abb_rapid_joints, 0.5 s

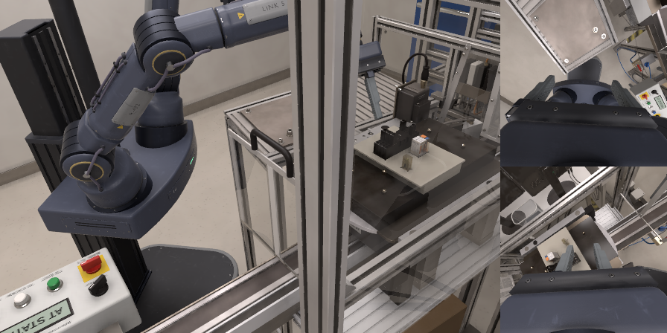R joints -18 47 12 47 -65 92 -82, 646 -193 121, 30 -54 -79, -94 -30 -16, 38. L joints -43 21 0 68 -15 105 41, 376 37 209, 0 0 -100, 0 -100 0, 110. Torso joints 474. Camera 620 -883 510, -22 78 -58, 97 21 -9
T_ROB_R: MoveAbsJ [-17.8,47.3,11.7,46.5,-64.8,92.2,-81.7], vmax, fine, tool0;
T_ROB_R: g_MoveTo 38.0;
T_ROB_L: MoveAbsJ [-43.4,20.5,-0.3,67.7,-15.0,105.3,40.9], vmax, fine, tool0;
T_ROB_L: g_MoveTo 110.0;
Set_torso [474.4];

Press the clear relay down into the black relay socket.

T_ROB_R: MoveAbsJ [-19.8,57.7,11.7,34.7,-69.3,84.8,-102.5], vmax, fine, tool0;
